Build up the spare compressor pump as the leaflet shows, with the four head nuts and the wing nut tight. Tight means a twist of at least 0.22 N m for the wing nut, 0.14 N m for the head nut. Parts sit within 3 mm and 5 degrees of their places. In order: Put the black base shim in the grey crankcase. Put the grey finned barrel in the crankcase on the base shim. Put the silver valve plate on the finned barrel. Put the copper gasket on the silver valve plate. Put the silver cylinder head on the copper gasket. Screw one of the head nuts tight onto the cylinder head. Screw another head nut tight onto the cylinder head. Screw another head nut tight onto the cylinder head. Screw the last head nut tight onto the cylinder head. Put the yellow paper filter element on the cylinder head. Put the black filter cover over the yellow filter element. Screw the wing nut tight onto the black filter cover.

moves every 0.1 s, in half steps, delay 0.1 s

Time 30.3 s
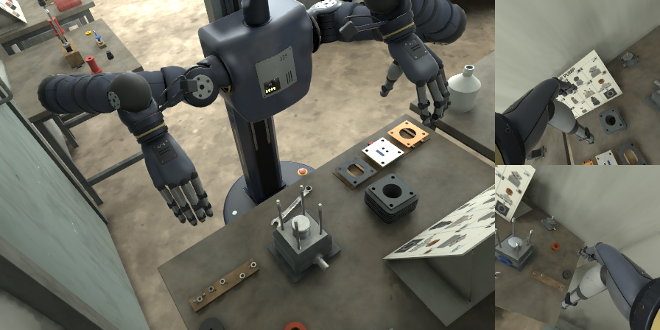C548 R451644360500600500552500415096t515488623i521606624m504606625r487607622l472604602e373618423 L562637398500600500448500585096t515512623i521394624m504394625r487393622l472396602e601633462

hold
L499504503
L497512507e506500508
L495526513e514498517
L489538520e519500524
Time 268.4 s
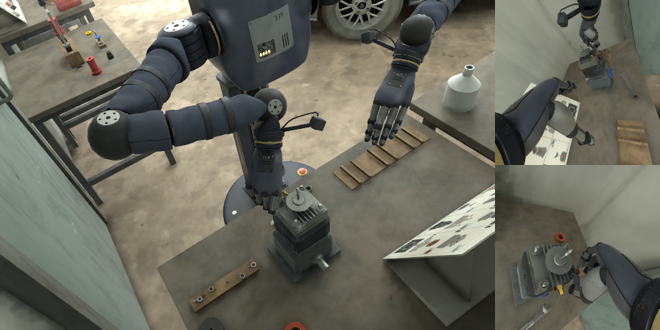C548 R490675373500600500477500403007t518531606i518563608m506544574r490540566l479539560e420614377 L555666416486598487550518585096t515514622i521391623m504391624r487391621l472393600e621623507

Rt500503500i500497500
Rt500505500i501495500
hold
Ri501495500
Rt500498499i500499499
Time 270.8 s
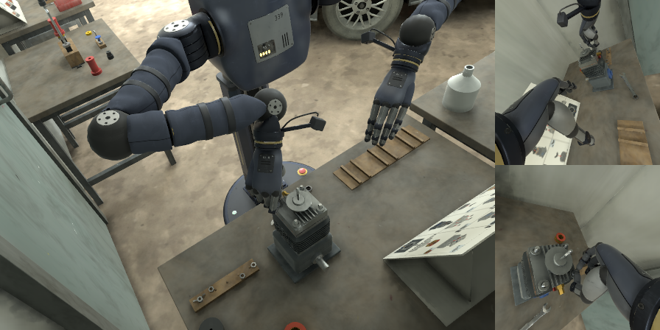C548 R490675373500600500477500403002t518535605i518559607m507545565r490542558l478541553e419614377 L555666416486598487550518585096t515514622i521391623m504391624r487391621l472393600e621623507

Rt492500500i508499500r500500502
Rt489502500i509496500m500500502r500500502l500500502
Rt492503500i506496500
Rt497504500i501495500m500500502
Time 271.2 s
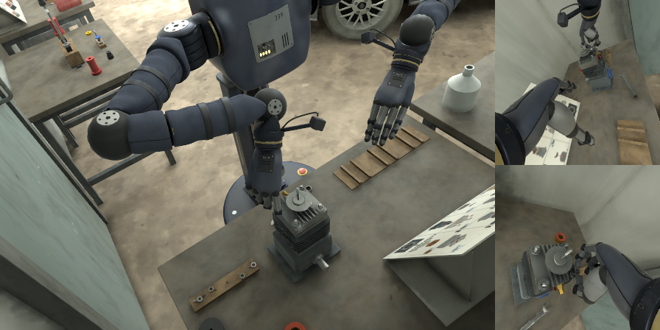C548 R490675373500600500477500403004t510534605i526561608m507545568r490541561l479541555e420614377 L555666416486598487550518585096t515514622i521391623m504391624r487391621l472393600e621623507

Rt503506499i497494499r500500501
Rt506507499i496493498
Rt505504499r500500501l501500501
Rt505503499i497496498
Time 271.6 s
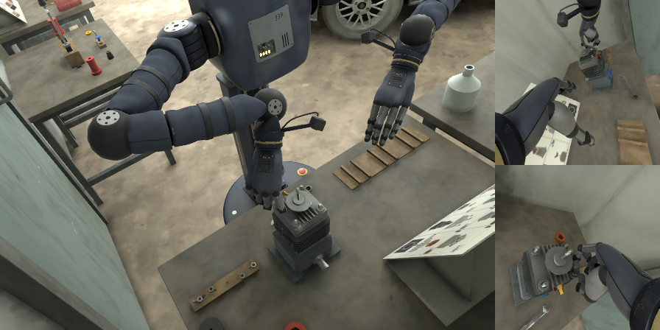C548 R490675373500600500477500403000t508539605i527556608m507545570r490541563l478541556e420614377 L555666416486598487550518585096t515514622i521391623m504391624r487391621l472393600e621623507

Rt505502498i496496497m500500501
Rt506502498i495496497
Rt506502498i495496497
Rt507503498i496496497
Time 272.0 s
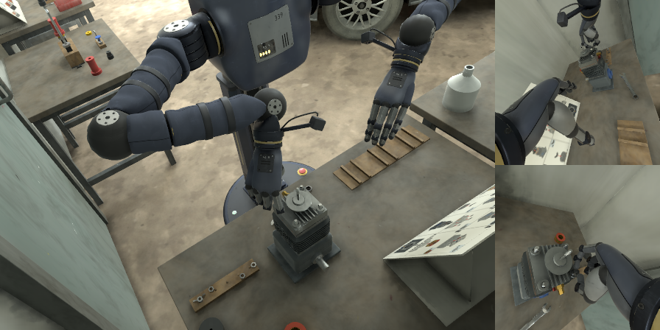C548 R490675373500600500477500403000t510537606i525557609m507545571r490541563l479541557e419614377 L555666416486598487550518585096t515514622i521391623m504391624r487391621l472393600e621623507

Rt506504498i496496497r500500501
Rt506504498
hold
Rt502499500i499500499
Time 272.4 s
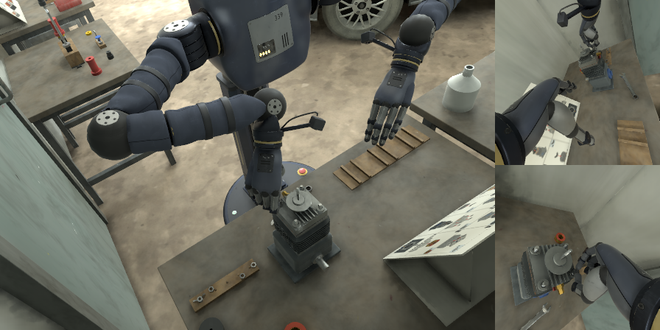C548 R490675373500600500477500403001t516535606i519559609m507545571r490541564l479541557e419614377 L555666416486598487550518585096t515514622i521391623m504391624r487391621l472393600e621623507

Rt502498499i500504499
Rt501497499i499505499
Rt498498500i502504500
R500500500t493499500i506500500
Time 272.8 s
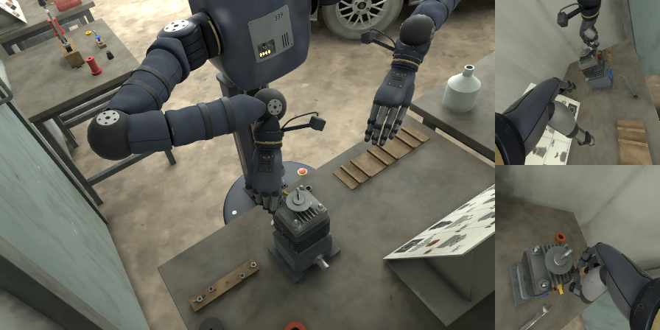C548 R490675373500600500477500403005t519534605i518562607m507545571r490541564l479541557e420614377 L555666416486598487550518585096t515514622i521391623m504391624r487391621l472393600e621623507

Rt489501500i510497500
Rt489503500i508495500
Rt495504500i504495500
Rt501505500i499494499
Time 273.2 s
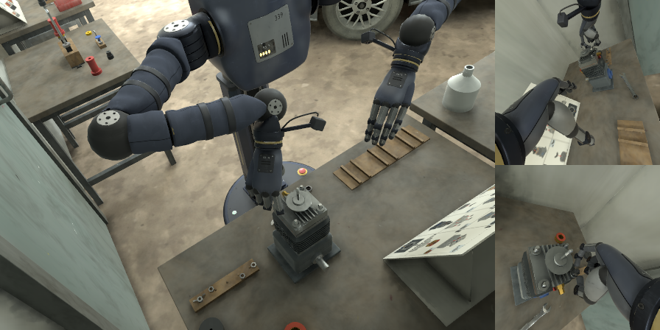C548 R490675373500600500477500403003t508534605i528560608m507545571r490541564l479541557e420614376 L555666416486598487550518585096t515514622i521391623m504391624r487391621l472393600e621623507

Rt505507499i496493498
Rt506505499
Ri497496498
Ri496496498
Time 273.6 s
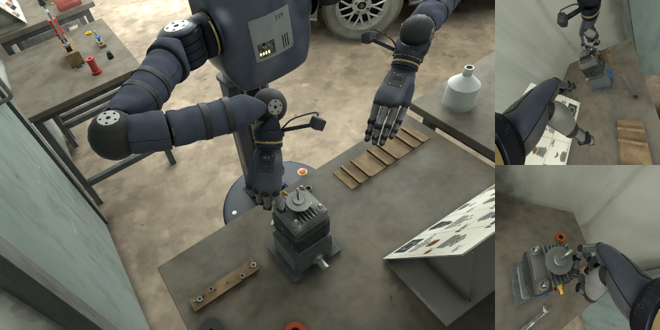C548 R490675373500600500477500403000t508539605i527556608m507545571r490541564l479541557e420614376 L555666416486598487550518585096t515514622i521391623m504391624r487391621l472393600e621623507

Rt505502498
Rt506503498i495497497
Rt507503498
Rt507504497i496496497
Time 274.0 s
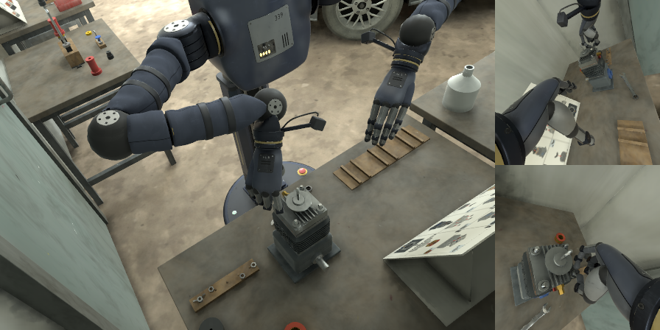C548 R490675373500600500477500403000t511536606i524557608m507545571r490541564l479541557e420614377 L555666416486598487550518585096t515514622i521391623m504391624r487391621l472393600e621623507

Rt506504497i497496497
Rt505504498
Rt503499500i499500500
Rt502499500i499502500
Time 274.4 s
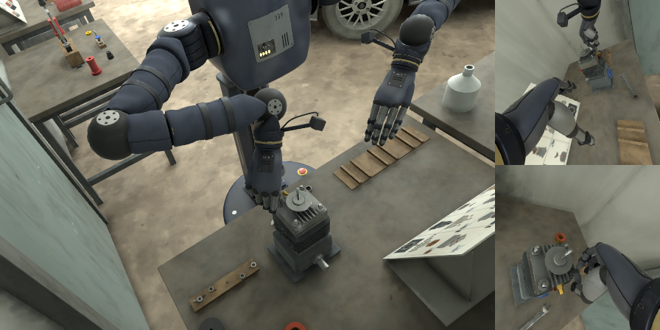C548 R490675373500600500477500403001t517535606i519559608m507545571r490541564l479541557e419614377 L555666416486598487550518585096t515514622i521391623m504391624r487391621l472393600e621623507

Rt501498499i499505500
Rt499498500i500504500
R500500500t495499500i505502500
Rt490500500i509498500
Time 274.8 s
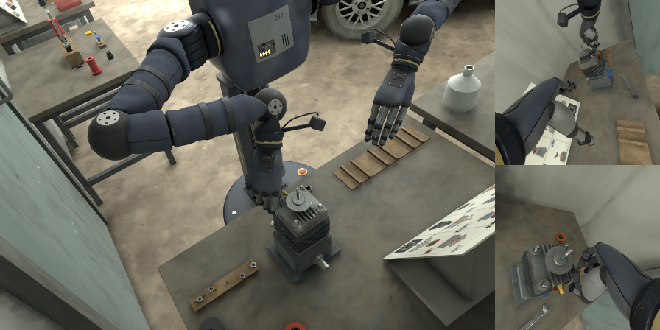C548 R490675373500600500477500403005t519533605i518563608m507545571r490541564l479541557e420614377 L555666416486598487550518585096t515514622i521391623m504391624r487391621l472393600e621623507

Rt489502500i510496500
Rt492503500i505495500
Rt498505500i500495499
Rt504506499i497493498
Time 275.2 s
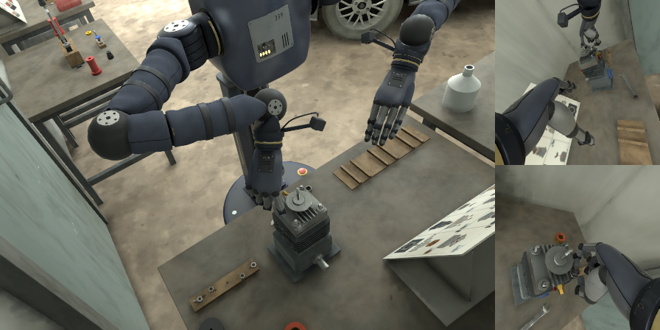C548 R490675373500600500477500403002t507535605i529559608m507545571r490541564l479541557e420614376 L555666416486598487550518585096t515514622i521391623m504391624r487391621l472393600e621623507

Rt506507499i496493498
Rt505504499i497496499
Rt505503499
Ri496496497
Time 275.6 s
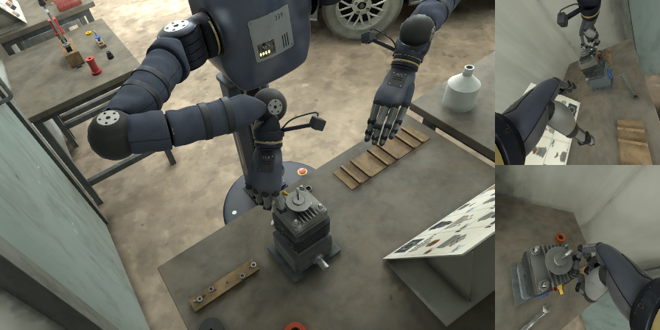C548 R490675373500600500477500403000t509539606i527556608m507545571r490541564l479541557e420614377 L555666416486598487550518585096t515514622i521391623m504391624r487391621l472393600e621623507

Rt506502498i496497497
Rt506503497i495497497
Rt507503497i496496497
Rt506504497i496496497
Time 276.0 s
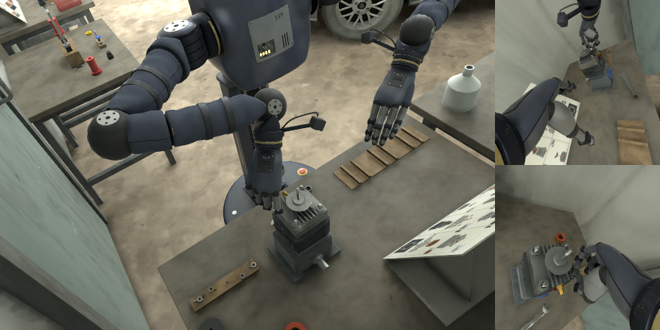C548 R490675373500600500477500403000t512536606i523558608m507545571r490541564l479541557e420614377 L555666416486598487550518585096t515514622i521391623m504391624r487391621l472393600e621623507

Rt506504498
Ri499495498
Rt502499500i499501500
Rt502498499i500504500
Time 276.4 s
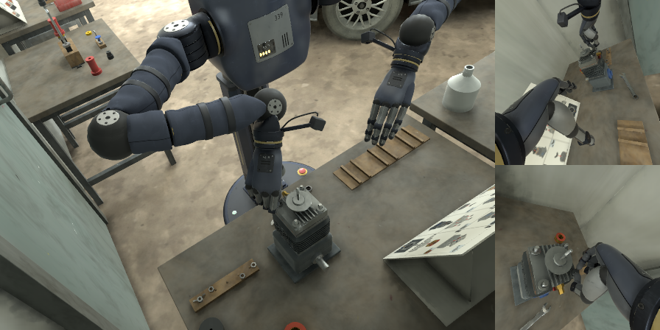C548 R490675373500600500477500403001t518535606i518559608m507545571r490541564l479541557e419614377 L555666416486598487550518585096t515514622i521391623m504391624r487391621l472393600e621623507

Rt501497499i500505500
Rt497498500i503503500
Rt491500501i507500500
Rt488502501i509496500
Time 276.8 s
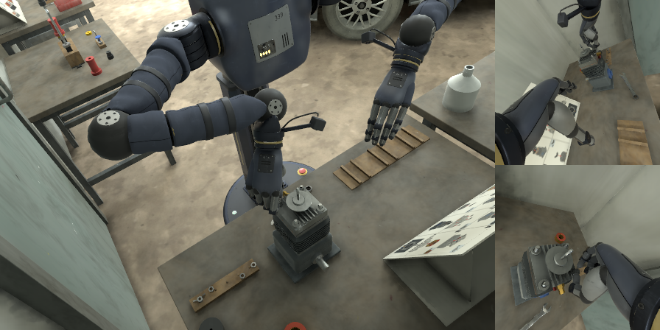C548 R490675373500600500477500403006t518532605i519563608m507545571r490541564l479541557e420614376 L555666416486598487550518585096t515514622i521391623m504391624r487391621l472393600e621623507

R500500500t490503500i507496500
Rt496504500i502495500
Rt502506499i498494499
Rt505507499i496493498
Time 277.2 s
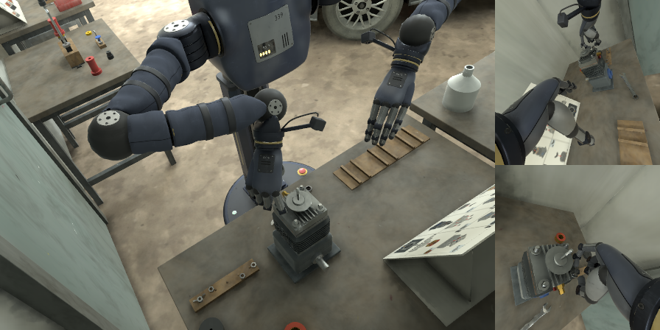C548 R490675373500600500477500403001t506535606i528559608m507545571r490541564l479541557e420614376 L555666416486598487550518585096t515514622i521391623m504391624r487391621l472393600e621623507

Rt506505499
Rt505503499i497496498
hold
Rt505502498i496496497
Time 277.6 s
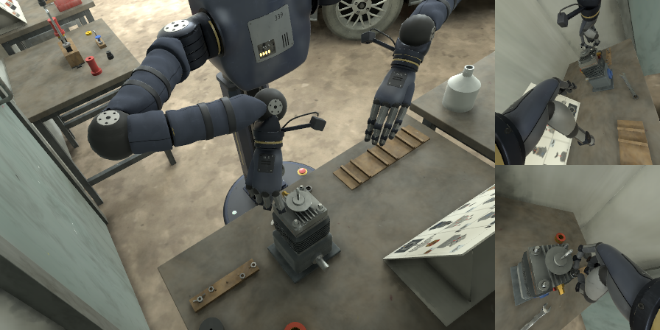C548 R490675373500600500477500403000t509539606i526556608m507545571r490541564l479541557e420614377 L555666416486598487550518585096t515514622i521391623m504391624r487391621l472393600e621623507

Rt507502498i496496497
Ri495496497
Rt507504497i496496497
Rt506504497
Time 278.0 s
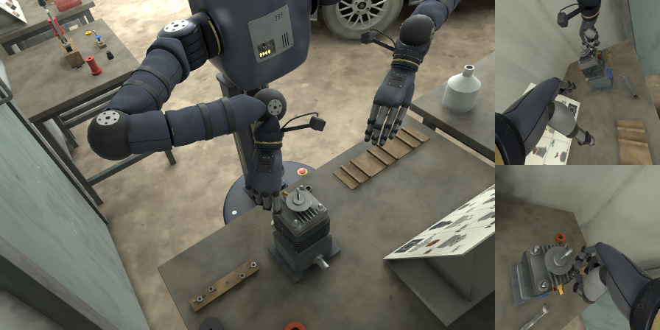C548 R490675373500600500477500403000t513536606i522558609m507545571r490541564l479541557e419614377 L555666416486598487550518585096t515514622i521391623m504391624r487391621l472393600e621623507

Ri499495497
Rt502499500i499500499
Rt502498500i499503500
Rt502497500i499505500
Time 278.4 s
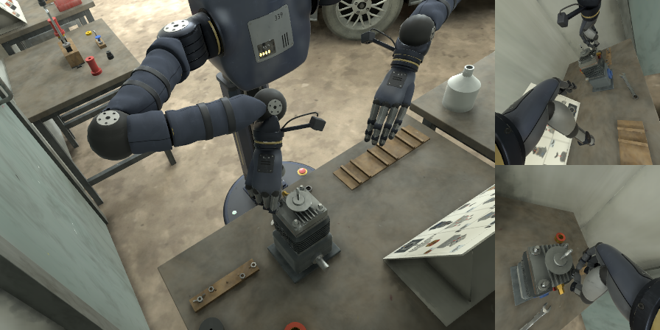C548 R490675373500600500477500403002t517535605i518559608m507545571r490541564l479541557e420614377 L555666416486598487550518585096t515514622i521391623m504391624r487391621l472393600e621623507

Rt499498500i501504500
Rt494500500i506501500
Rt489501500i509497500
Rt489503500i509496500
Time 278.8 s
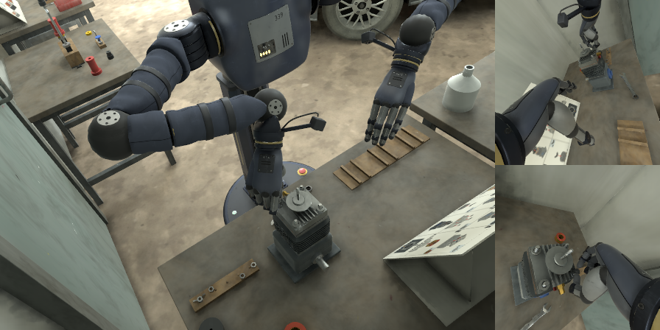C548 R490675373500600500477500403006t517533605i520563608m507545571r490541564l479541557e420614376 L555666416486598487550518585096t515514622i521391623m504391624r487391621l472393600e621623507

Rt493503500i504495500
Rt500505500i500495499
Rt504506499i496493498
Rt505507499i496493498
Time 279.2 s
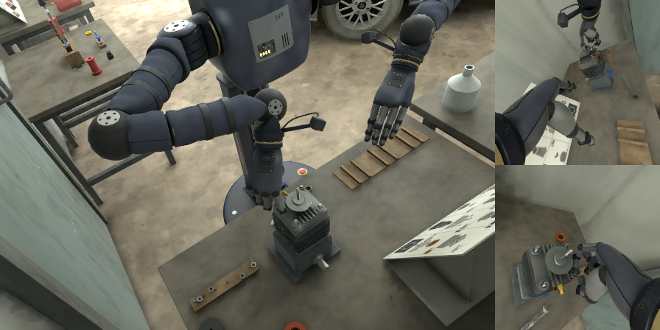C548 R490675373500600500477500403000t506536605i528557608m507545571r490541564l479541557e420614377 L555666416486598487550518585096t515514622i521391623m504391624r487391621l472393600e621623507

Rt504503499i497496498
Rt505503499
Rt506502498i496497497
Rt506502498
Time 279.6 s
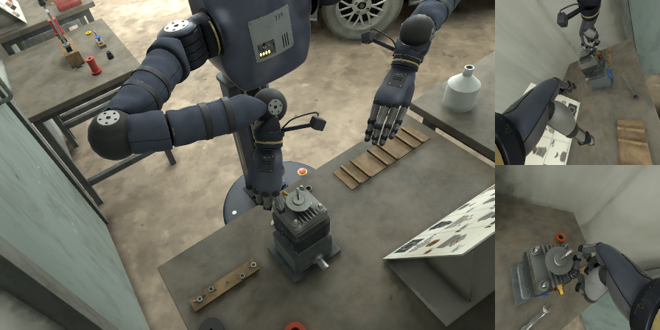C548 R490675373500600500477500403000t509538606i526556608m507545571r490541564l479541557e420614376 L555666416486598487550518585096t515514622i521391623m504391624r487391621l472393600e621623507

Rt507503497i496496497
Rt506503497i496496497
Rt506504497i496496497
Rt505504498
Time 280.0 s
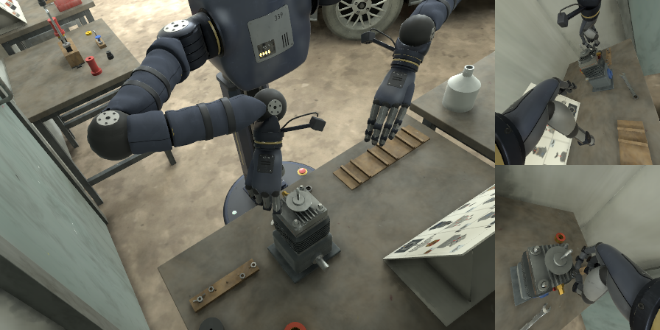C548 R490675373500600500477500403001t514536605i522558608m507545571r490541564l479541557e420614377 L555666416486598487550518585096t515514622i521391623m504391624r487391621l472393600e621623507

hold
Rt502499500i499502500
Rt502498500i499505500
Rt501497500i500505500
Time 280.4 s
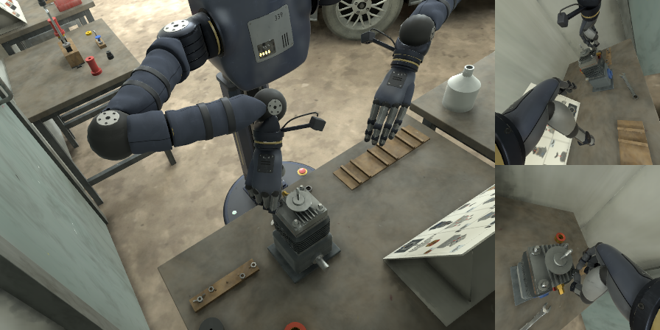C548 R490675373500600500477500403002t518535606i518559608m507545571r490541564l479541557e420614377 L555666416486598487550518585096t515514622i521391623m504391624r487391621l472393600e621623507

Rt496498500i504502500
Rt491500500i508499500
Rt488502500i510496500
Rt491503500i506495500
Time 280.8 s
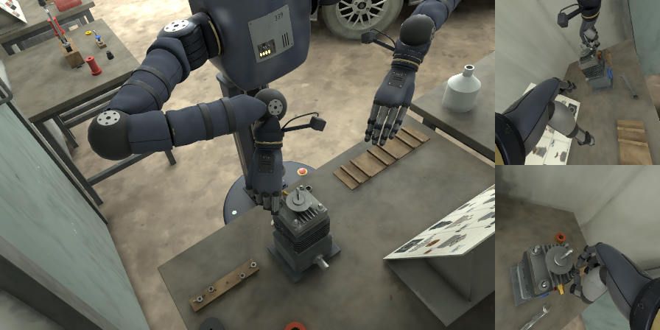C548 R490675373500600500477500403006t514533605i522563608m507545571r490541564l479541557e420614376 L555666416486598487550518585096t515514622i521391623m504391624r487391621l472393600e621623507

Rt497504499i501495499
Rt503506499i498494498
Rt505507499i496493498
Rt505504500
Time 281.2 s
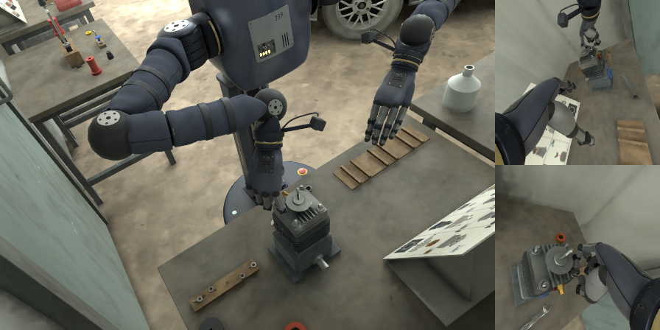C548 R490675373500600500477500403000t507537605i527556607m507545571r490541564l479541557e420614377 L555666416486598487550518585096t515514622i521391623m504391624r487391621l472393600e621623507

hold
Rt505503499i496497498
Rt506502498
Rt507502497i496497497
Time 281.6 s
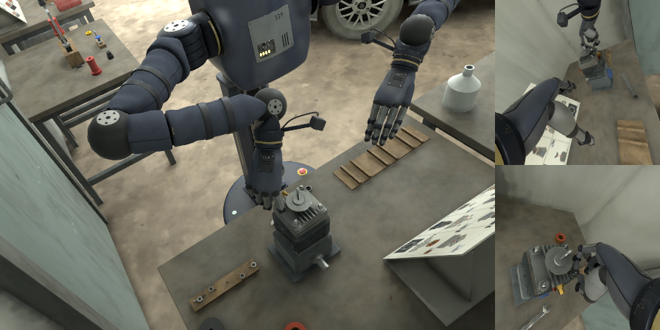C548 R490675373500600500477500403000t509538606i526556608m507545571r490541564l479541557e420614377 L555666416486598487550518585096t515514622i521391623m504391624r487391621l472393600e621623507

Rt507503497i496496497
Rt506504497i496496497
Rt506504498i497496498
hold
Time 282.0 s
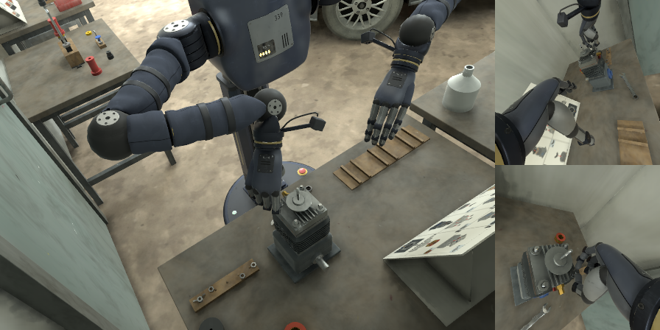C548 R490675373500600500477500403001t515535606i521558608m507545571r490541564l479541557e420614377 L555666416486598487550518585096t515514622i521391623m504391624r487391621l472393600e621623507

Rt502499500i499501500
Rt502498499i499504499
Rt501498499i499505500
Rt498498500i502504500
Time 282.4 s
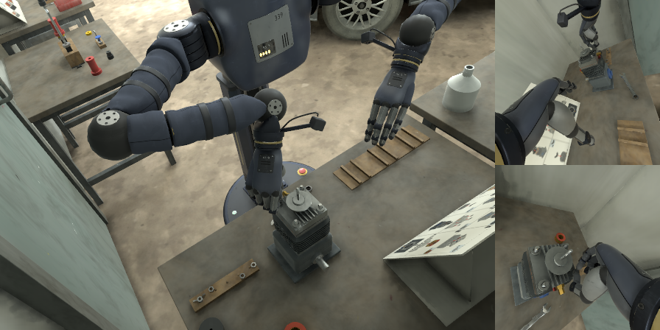C548 R490675373500600500477500403003t519534605i518560608m507545571r490541564l479541557e420614377 L555666416486598487550518585096t515514622i521391623m504391624r487391621l472393600e621623507

R500500500t492500500i506500500
Rt489501500i510497500
Rt489503500i508495500
Rt495504500i504495500
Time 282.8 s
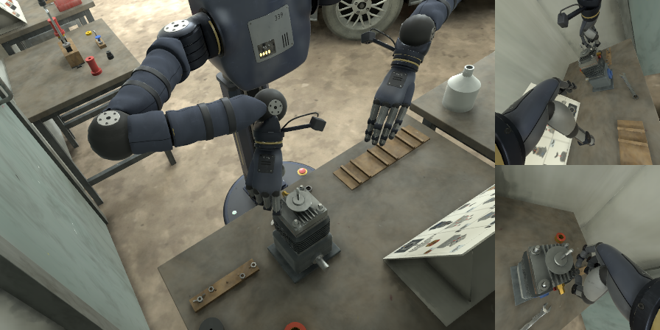C548 R490676373500600500477500403005t512533605i525562608m507545571r490541564l479541557e420614376 L555666416486598487550518585096t515514622i521391623m504391624r487391621l472393600e621623507

Rt501505500i499494499
Rt505506499i496493498
Rt506505499i496494498
hold
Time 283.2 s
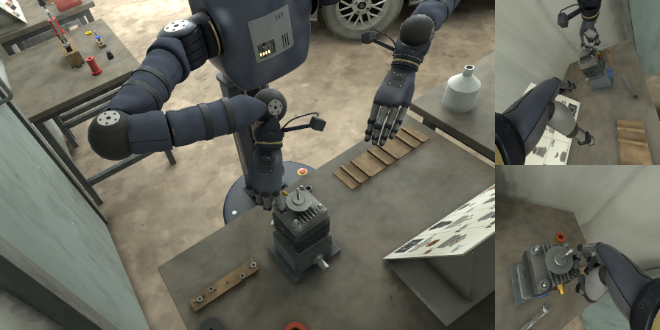C548 R490676373500600500477500403000t508538605i527555607m507545571r490541564l479541557e420614376 L555666416486598487550518585096t515514622i521391623m504391624r487391621l472393600e621623507

Rt505503499i496496498
Rt505503498i496497497
Rt506503498i495497497
Rt507503498
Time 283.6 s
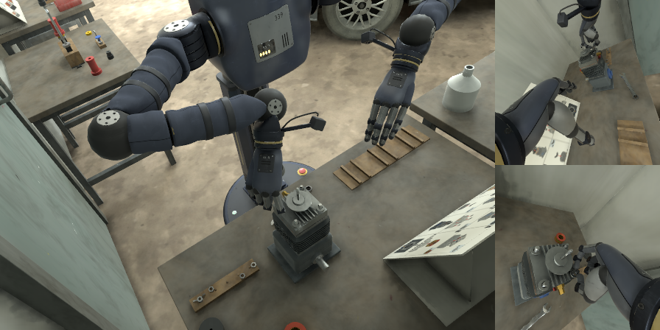C548 R490675373500600500477500403000t510537606i525557609m507545571r490541564l479541557e420614376 L555666416486598487550518585096t515514622i521391623m504391624r487391621l472393600e621623507

Rt506503497i496496497
Rt506504497i497495497
hold
Rt503499500i499500500
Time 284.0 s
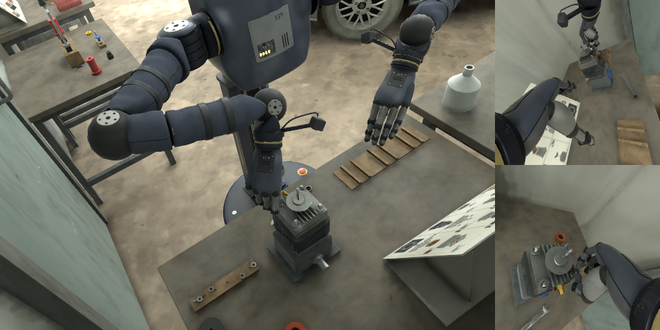C548 R490675373500600500477500403001t516535606i520559608m507545571r490541564l479541557e420614377 L555666416486598487550518585096t515514622i521391623m504391624r487391621l472393600e621623507

Rt502499500i499502500
Rt502497500i499505500
Rt499498500i500504500
Rt495499500i505502500
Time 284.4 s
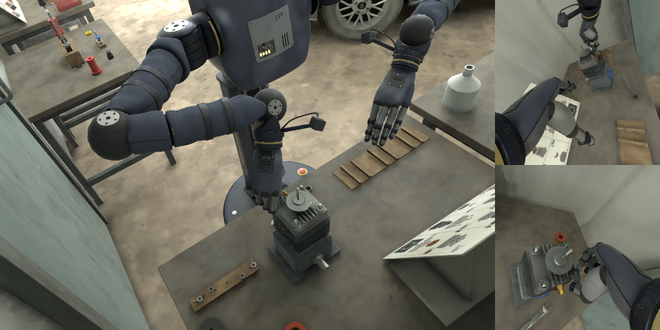C548 R490676373500600500477500403004t519534606i518561608m507545571r490541564l479541557e420614376 L555666416486598487550518585096t515514622i521391623m504391624r487391621l472393600e621623507

Rt490501500i509498500
Rt489502500i510496500
Rt492503500i505495500
Rt498505500i500495499
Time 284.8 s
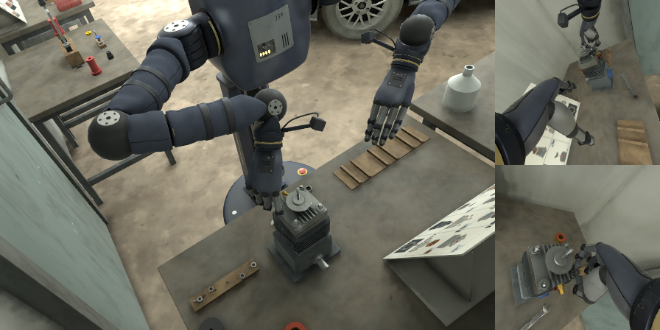C548 R490676373500600500477500403004t509534606i527561608m507545571r490541564l479541557e420614376 L555666416486598487550518585096t515514622i521391623m504391624r487391621l472393600e621623507

Rt504506499i497493498
Rt506507498i496493497
Rt505504499i497496498
Rt504503499
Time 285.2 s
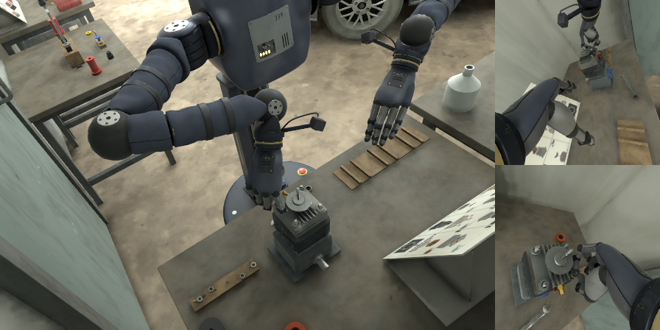C548 R490675373500600500477500403000t509539605i527555608m507545571r490541564l479541557e420614376 L555666416486598487550518585096t515514622i521391623m504391624r487391621l472393600e621623507

Rt505503499i497496498
Rt505502498i496496497
Rt506502498
Ri496496497
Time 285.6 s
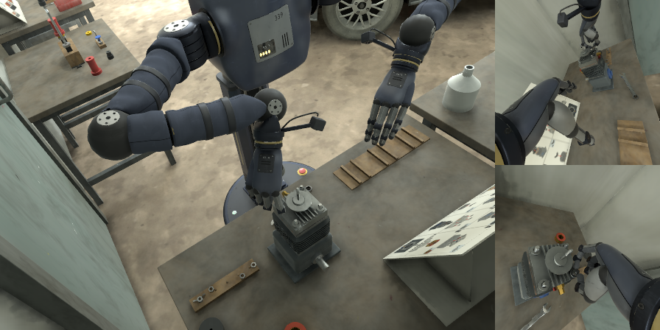C548 R490675373500600500477500403000t510538606i526557608m507545571r490541564l479541557e420614377 L555666416486598487550518585096t515514622i521391623m504391624r487391621l472393600e621623507

Rt505504497i496496497
Rt505504497
hold
Rt501499500i500501499
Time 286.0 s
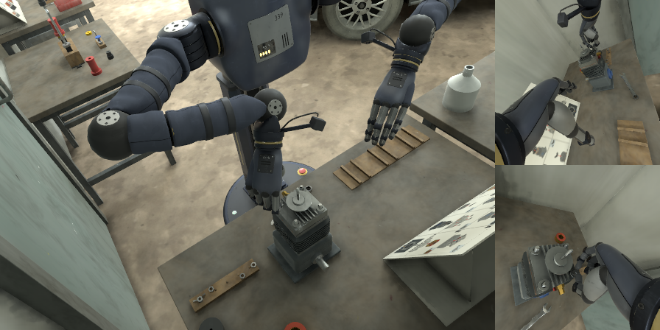C548 R490675373500600500477500403001t515536606i520559608m507545571r490541564l479541557e420614377 L555666416486598487550518585096t515514622i521391623m504391624r487391621l472393600e621623507

Rt500498499i501504499
Rt499497500
Rt497498500i503503500
R500500500t494500500i506499500
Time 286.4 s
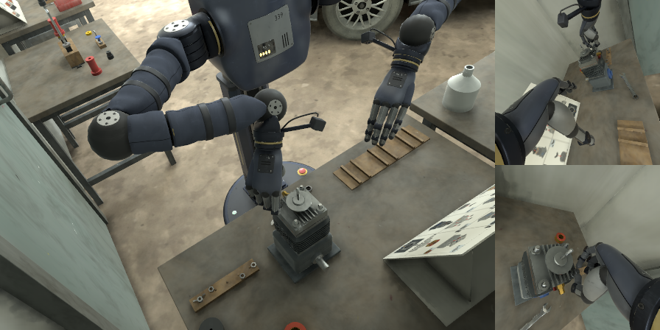C548 R490676373500600500477500403004t515534605i521562607m507545571r490541564l479541557e420614376 L555666416486598487550518585096t515514622i521391623m504391624r487391621l472393600e621623507

Rt492502500i508497500
Rt493502500i505496500
Rt498504500i501496500
Rt502505499i497494499
